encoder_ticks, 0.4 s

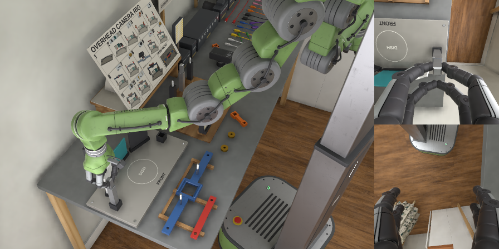R joints 89 -54 43 114 133 129 35, 84 -367 192, 0 0 -100, 98 17 0, 126, tips 18 -74 147, 18 74 147, -18 74 147, -18 -74 147. L joints 56 24 18 53 142 115 14, 365 624 155, 0 0 -100, -31 95 0, 8, tips 18 12 146, 18 -11 146, -18 -4 143, -18 6 143. Torso joints 842. Base. Camera -277 937 1133, 46 -50 -73, -73 -69 0
3056,1434,2532,3350,3564,3519,2444,126,18,-74,147,18,74,147,-18,74,147,-18,-74,147,2689,2317,2247,2648,3663,3357,2205,8,18,12,146,18,-11,146,-18,-4,143,-18,6,143,842,0,0,2048

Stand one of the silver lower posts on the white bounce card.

3055,1432,2531,3352,3564,3519,2445,126,18,-74,147,18,74,147,-18,74,147,-18,-74,147,2690,2319,2241,2644,3668,3348,2210,0,18,6,144,18,-2,143,-18,2,140,-18,0,140,842,0,0,2048
